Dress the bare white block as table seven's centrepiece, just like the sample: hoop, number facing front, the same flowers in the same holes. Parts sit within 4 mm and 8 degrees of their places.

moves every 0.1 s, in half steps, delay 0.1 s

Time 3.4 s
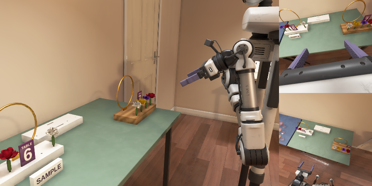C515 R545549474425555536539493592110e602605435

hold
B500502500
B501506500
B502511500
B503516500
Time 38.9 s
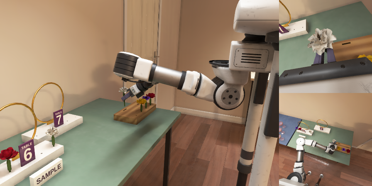C515 R470595559429563532541500591010e487533457

R392490487
R390494486500502500500
R390496486e499504477
R390500486
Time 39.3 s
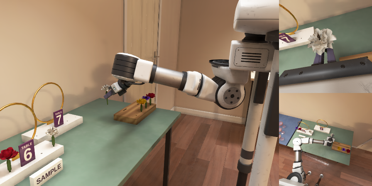C515 R449593556430564532542500591010e487534451

R392504487500500500500
R392514487499500498500
R394526487
R401538488e495534513
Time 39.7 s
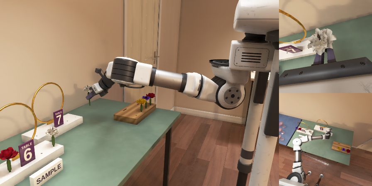C515 R425595553431565532542500591010e486537449

R420552491e495534519
R441558495e495542519
R468550496e497536512
R491536499
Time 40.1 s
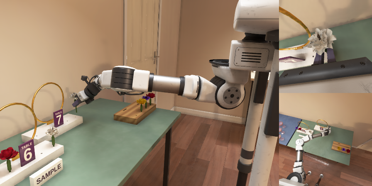C515 R408606550431564532542500591010e485545452

R501518502
hold
hold
hold
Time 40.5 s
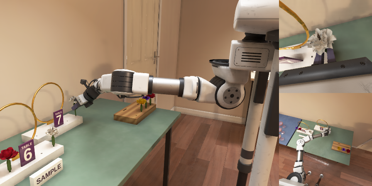C515 R408609551431564532542500591010e485548453

R500500500501500502500
R500500500502500506500
R500502500504500509500
R500502500506500508500
R500504500
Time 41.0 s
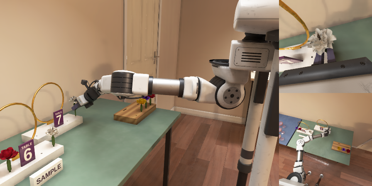C515 R408609551428561533542500591010e485549452

R500506500501500502500
R500506500
R500506500
R500508500
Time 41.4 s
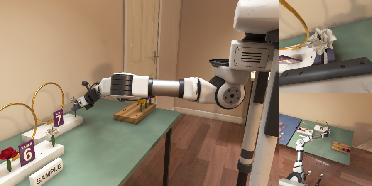C515 R408610551427559534542499591010e485551451

R500510500
R500510500
R500510500
R502510499501502502500
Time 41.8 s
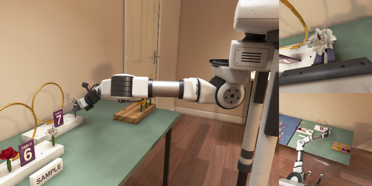C515 R408612550427559534542499591010e485552451

R502512499
R500512500
R500512500
R500510500
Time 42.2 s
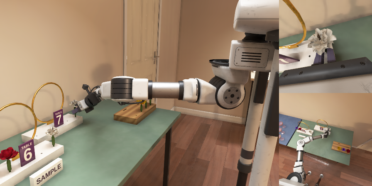C515 R408615550426558535543499590010e485554451

R500510500501500502500
R500510500
R500510500
R500506500
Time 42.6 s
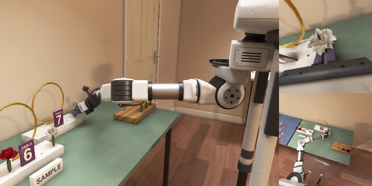C515 R408617550426557535543500590010e485556451

hold
hold
R500502500500498500518
hold
hold
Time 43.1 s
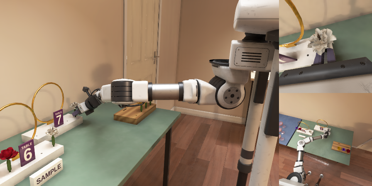C515 R408617550426557535542500591010e485556451

hold
hold
hold
hold
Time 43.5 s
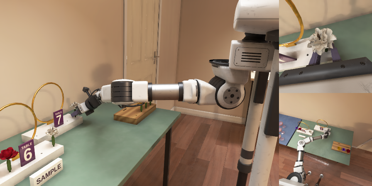C515 R408618550426557534542500591028e485557451

hold
R509492496e499486494
R522484491
R538470482
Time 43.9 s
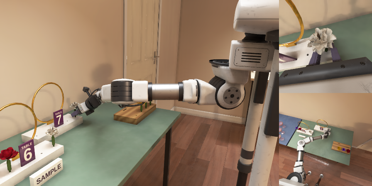C515 R409617550426557535542500591028e485555451

R550460474
R557458476
R559460481e505460465
R571462493499500498500
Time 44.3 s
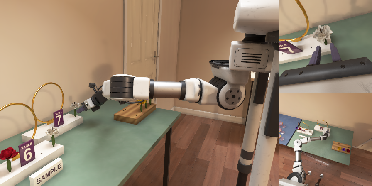C515 R421608545426557535542500591028e485547441

R587464504499500498504
R598466515
R600468520499500498500e502474519
R602470526e501472528
